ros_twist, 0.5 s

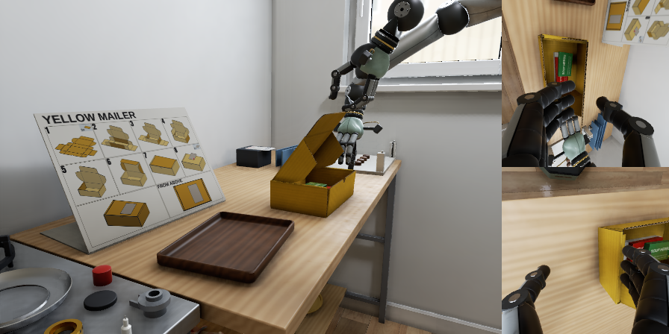R 647 -124 924, -1 35 -94, -4 94 35, 105, tips 0 -62 145, 23 60 146, 0 60 147, -23 60 146. L 597 81 1126, 58 3 -82, 82 3 58, 31, tips 0 25 145, 23 -24 147, 0 -24 147, -23 -23 147. Base. Camera 284 968 1138, 55 -81 -20, -83 -56 -1

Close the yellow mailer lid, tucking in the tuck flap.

right_twist: {linear: {x: 0.001, y: 0.001, z: -0.026}, angular: {x: 0.00, y: 0.00, z: 0.00}}
right_gripper: {position: 0.105}
right_thumb: {thumb_x: 0.000, thumb_y: 0.000, thumb_z: 0.000}
right_index: {index_x: 0.000, index_y: 0.000, index_z: 0.000}
right_middle: {middle_x: 0.000, middle_y: 0.000, middle_z: 0.000}
right_ring: {ring_x: 0.000, ring_y: 0.000, ring_z: 0.000}
left_twist: {linear: {x: 0.055, y: 0.002, z: -0.080}, angular: {x: 0.01, y: -0.01, z: 0.00}}
left_gripper: {position: 0.030}
left_thumb: {thumb_x: 0.000, thumb_y: 0.000, thumb_z: 0.000}
left_index: {index_x: 0.000, index_y: 0.000, index_z: 0.000}
left_middle: {middle_x: 0.000, middle_y: 0.002, middle_z: 0.000}
left_ring: {ring_x: 0.000, ring_y: 0.000, ring_z: 0.000}
cmd_vel: {linear: {x: 0.000, y: 0.000}, angular: {z: 0.000}}
